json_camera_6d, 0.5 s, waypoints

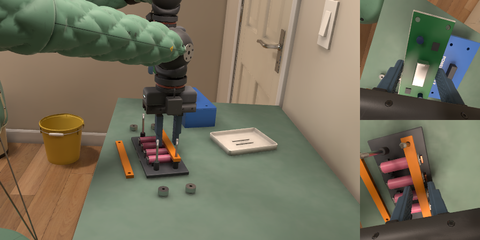R -29 45 880, -7 92 38, 96 -5 28, 28. L -51 -145 1103, -7 93 37, 95 -5 30, 57. Camera 416, 7 -92 -38
{"right": {"position": [-0.029, 0.045, 0.880], "rotation": [-0.280, -0.382, 0.881, 0.958, -0.049, 0.284], "gripper": 0.028}, "left": {"position": [-0.051, -0.145, 1.103], "rotation": [-0.291, -0.377, 0.879, 0.954, -0.045, 0.297], "gripper": 0.057}}

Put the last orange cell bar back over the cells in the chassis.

{"right": {"position": [-0.060, 0.018, 0.858], "rotation": [-0.280, -0.382, 0.881, 0.958, -0.051, 0.283], "gripper": 0.028}, "left": {"position": [-0.051, -0.145, 1.102], "rotation": [-0.292, -0.377, 0.879, 0.954, -0.045, 0.297], "gripper": 0.055}}
